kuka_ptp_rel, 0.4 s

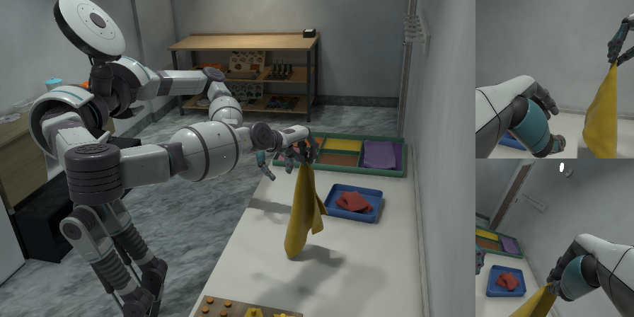R joints 117 53 -106 108 69 -18 28, 761 -81 392, 33 33 -88, 62 63 47, 0, tips 19 49 154, 30 62 155, 5 62 153. L joints 80 61 -93 128 -13 -49 132, 654 104 235, 47 -58 -67, -88 -25 -40, 43, tips 21 -26 153, 30 -90 155, 6 -90 154. Torso joints 530. Base. Camera 842 -1306 1024, -21 87 -45, 98 20 -7

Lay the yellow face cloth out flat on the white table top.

R: PTP_REL {A1 -0.06, A2 -0.12, A3 -0.14, A4 -0.18, A5 0.37, A6 0.07, A7 -0.26}
L: PTP_REL {A1 -9.36, A2 -2.21, A3 3.03, A4 -0.66, A5 -10.26, A6 -5.57, A7 16.87}
L: GRIP(43.3)
L: SET_thumb({thumb_x 0.9, thumb_y -0.7, thumb_z 0.0})
L: SET_index({index_x 0.0, index_y 1.4, index_z 0.0})
L: SET_middle({middle_x 0.2, middle_y 1.6, middle_z 0.0})
SET_torso({t1 1.2})
